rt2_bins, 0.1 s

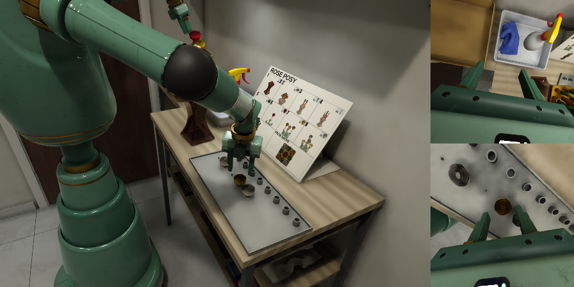R 415 -376 875, 6 7 -100, 68 -74 -1, 51. L 566 261 1162, 38 -4 -93, -12 -99 0, 70. Base. Camera -7 -906 1393, 45 72 -53, 85 -52 1

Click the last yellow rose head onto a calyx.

0 128 128 123 128 128 128 136 128 128 128 128 128 128 92 128 128 128
